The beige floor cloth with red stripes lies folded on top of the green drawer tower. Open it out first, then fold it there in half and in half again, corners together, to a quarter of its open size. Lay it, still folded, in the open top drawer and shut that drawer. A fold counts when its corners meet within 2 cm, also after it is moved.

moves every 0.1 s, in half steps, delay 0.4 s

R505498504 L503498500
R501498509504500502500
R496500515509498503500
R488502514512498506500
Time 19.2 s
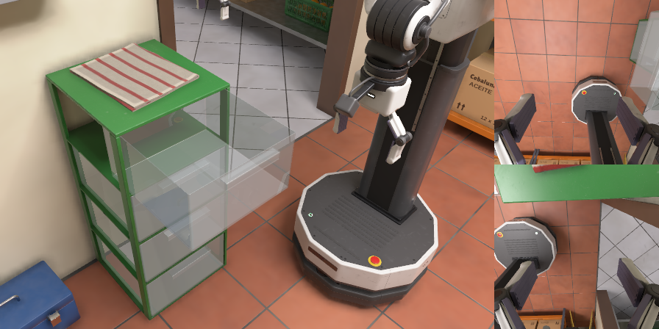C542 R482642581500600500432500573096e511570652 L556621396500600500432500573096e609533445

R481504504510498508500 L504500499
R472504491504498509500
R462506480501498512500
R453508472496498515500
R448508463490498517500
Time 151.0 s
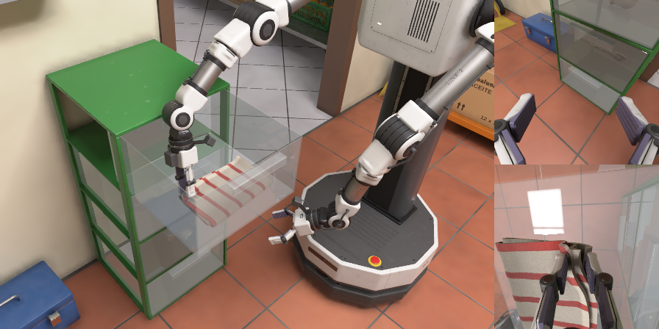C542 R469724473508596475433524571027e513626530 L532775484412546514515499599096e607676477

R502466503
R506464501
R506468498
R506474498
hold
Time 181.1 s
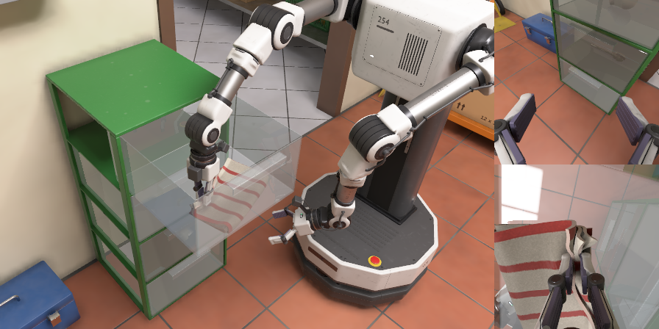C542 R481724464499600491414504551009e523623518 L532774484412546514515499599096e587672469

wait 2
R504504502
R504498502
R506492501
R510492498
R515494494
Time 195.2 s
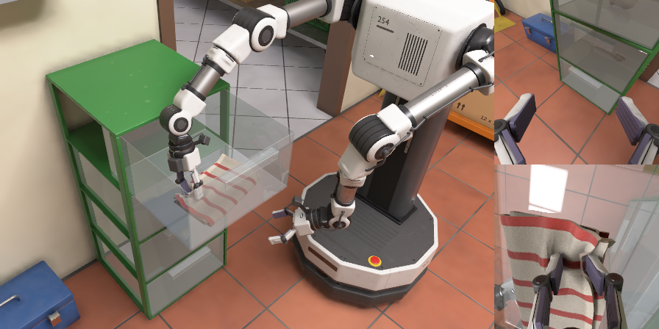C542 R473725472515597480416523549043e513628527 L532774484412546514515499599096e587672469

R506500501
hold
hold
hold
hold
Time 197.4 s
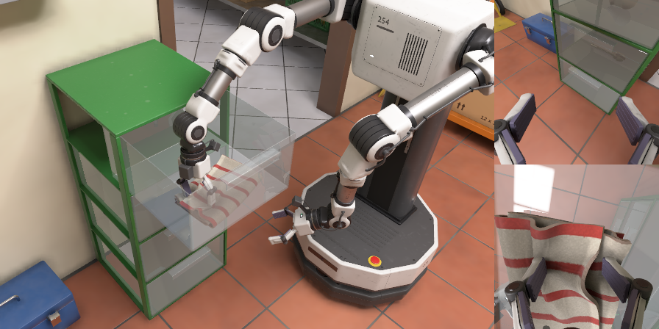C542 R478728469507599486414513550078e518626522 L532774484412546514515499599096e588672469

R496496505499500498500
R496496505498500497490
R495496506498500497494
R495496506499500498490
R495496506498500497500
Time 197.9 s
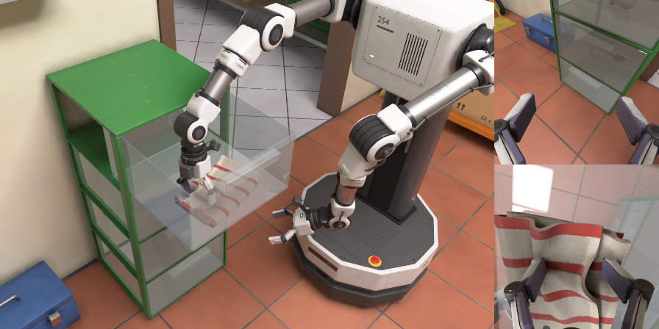C542 R477727469507599486414513550072e517626523 L532774484412546514515499599096e588672469

R496498505
hold
hold
hold
R501498502500500500493
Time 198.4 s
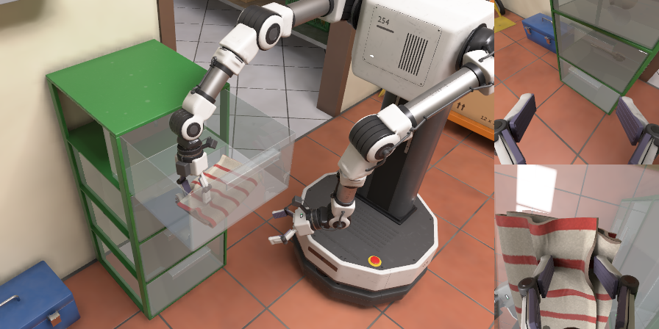C542 R475726470509598484415516550059e516626524 L532774484412545514515499599096e588672469

hold
hold
R504500502
hold
hold
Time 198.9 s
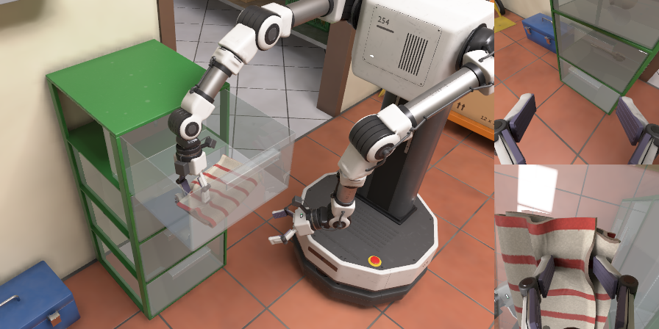C542 R475726470510598484415517550053e515626525 L532774484412546514515499599096e588672469

R500500503499500496500
R498498504498500494493
R495498506497500495500
R496498508497500495490
R496498508495502493500
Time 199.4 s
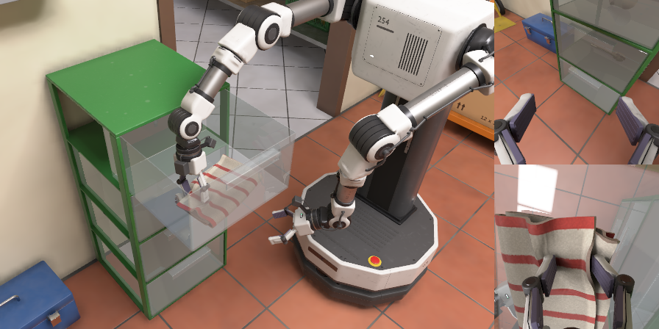C542 R475726470511598484415517550053e515627525 L532774484412545514515499599096e588672469

R495498506495500493490
R495498506496500491490
R495498506496500491500
hold
hold
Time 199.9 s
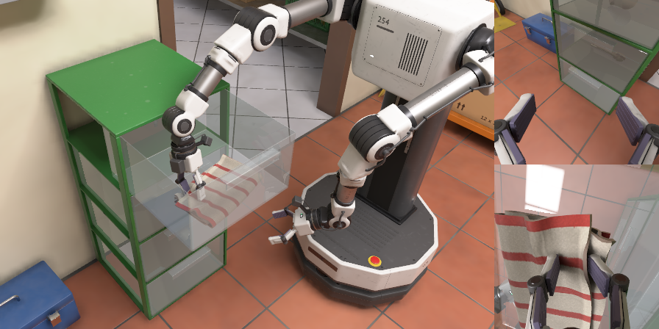C542 R473726472516597481416524549043e513629527 L532774484412546514515499599096e588672469

hold
R503500500500500500492
hold
hold
hold
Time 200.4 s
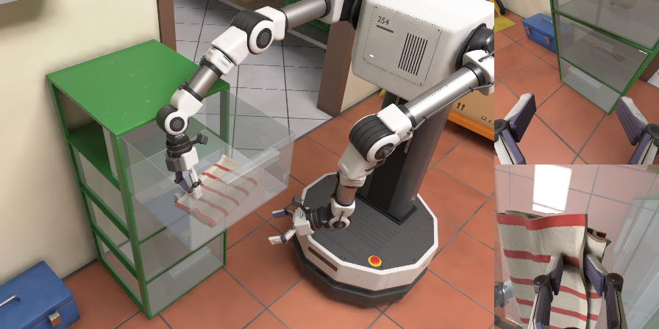C542 R472725472520596479417528549035e511631529 L532774484412546514515499599096e588672469

R504500502
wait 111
R501498502501500502490
R501498502501500502490
R502496503500500500490
R502494503
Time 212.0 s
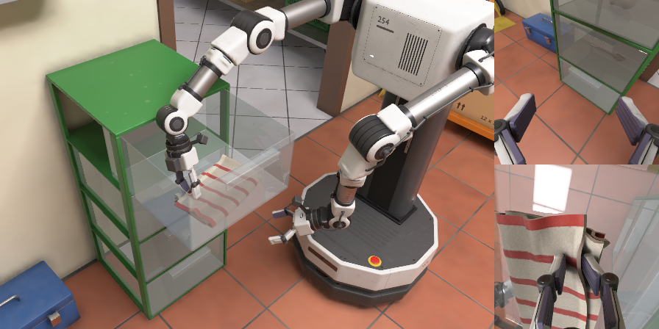C542 R472725472520596479417528549028e511631529 L532774484412546514515499599096e588672469

R500494503500500500490
R498496504
R498496504500500500494
R500494503500500500495
R501492502
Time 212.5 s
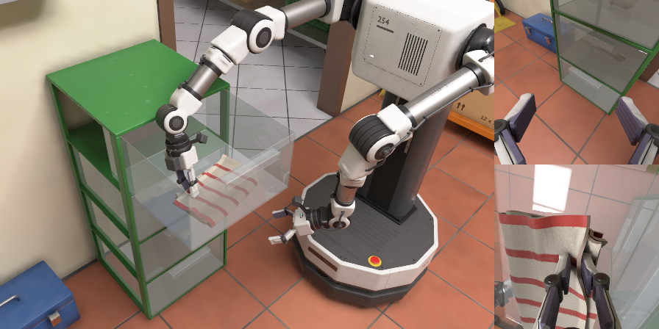C542 R471725473520596479417528549011e511631529 L532774484412546514515499599096e588672469

R502492503
R504492502
R503494500500500500490
R503496500
hold
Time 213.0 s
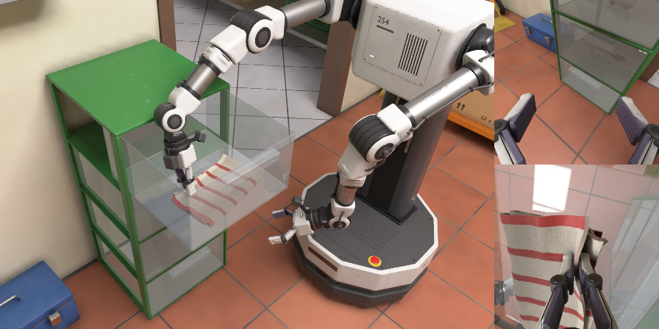C542 R470724473520596479417528549006e511630529 L532774484412546514515499599096e587672469

hold
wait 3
R506492501498502501500
R507488503498504501500
R509488506500508500500
R511492509500510500500
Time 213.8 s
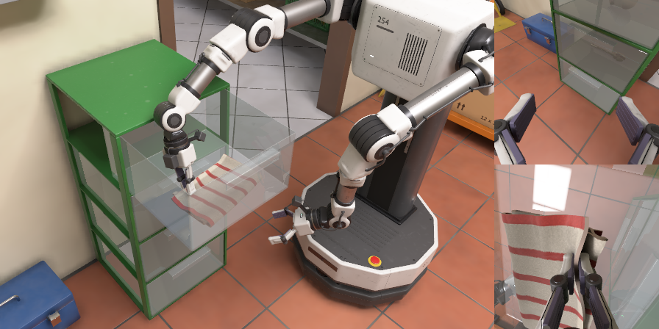C542 R470723473520596479417528549005e511630529 L532774484412546514515499599096e587672469

R514496512500512500500
R512496514500512500500
R511498512502510499500
R510498510
R507500507500502500500
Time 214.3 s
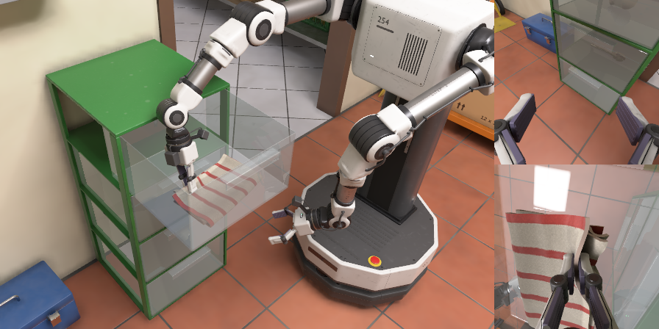C542 R472722474518596477420528554005e511623530 L532774484412546514515499599096e587672469

hold
hold
hold
R499498496
R494498492
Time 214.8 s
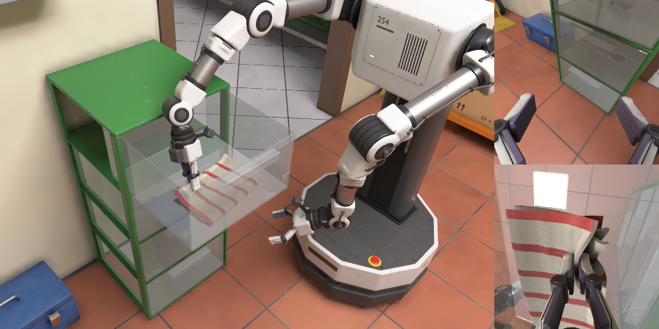C542 R473722477517596476424528558005e511620530 L532774484412546514515499599096e588672469

R492500489500498500500
R493502490500496500500
R493502490500496500500
R495502493
R498502494
hold
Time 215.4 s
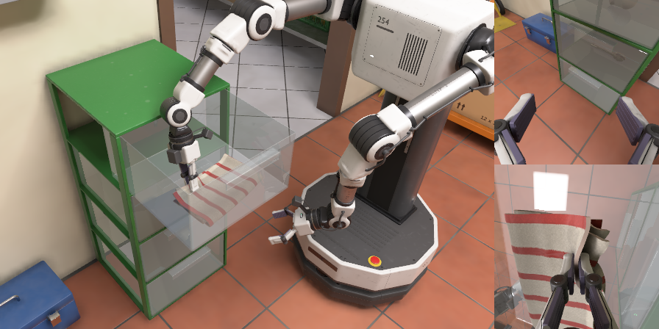C542 R472722475518596477423528557005e511624530 L532774484412546514515499599096e587672469

hold
hold
hold
R503494500500496500500
R504490499500492500500
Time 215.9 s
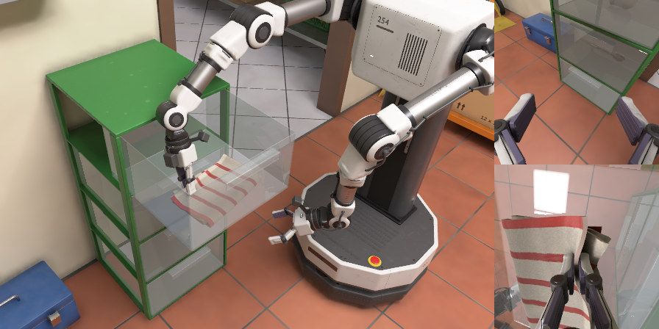C542 R470723473518596477422528556005e511628529 L532774484412546514515499599096e587672469

R507490495501490502500
R510492493501490502500
R511496492500490500500
R510498490497490500500
R510502493498492501500
R509502496500494500500
